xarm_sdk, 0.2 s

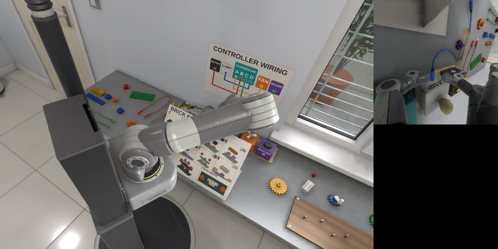R 471 241 67, -31 54 -79, -35 70 62, 23, tips 0 -24 158, 30 123 158, 0 22 160, -30 123 158. Base. Camera -70 -451 992, 39 56 -73, 85 -52 5
arm.set_servo_cartesian([471.4, 241.0, 67.2, 141.9, -1.5, -152.3])
arm.set_gripper_position(130)
arm.move_thumb(0.0, -24.5, 157.5)
arm.move_index(30.3, 123.0, 158.4)
arm.move_middle(0.0, 22.2, 159.9)
arm.move_ring(-30.3, 123.0, 158.4)
base.move(0.0, 0.0, 0.0)

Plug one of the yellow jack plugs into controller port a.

arm.set_servo_cartesian([460.9, 253.2, 91.3, 146.6, -1.5, -150.1])
arm.set_gripper_position(137)
arm.move_thumb(0.0, -25.0, 158.4)
arm.move_index(30.3, 123.6, 157.8)
arm.move_middle(0.0, 23.1, 160.0)
arm.move_ring(-30.3, 124.0, 156.9)
base.move(0.2, 0.0, 0.0)
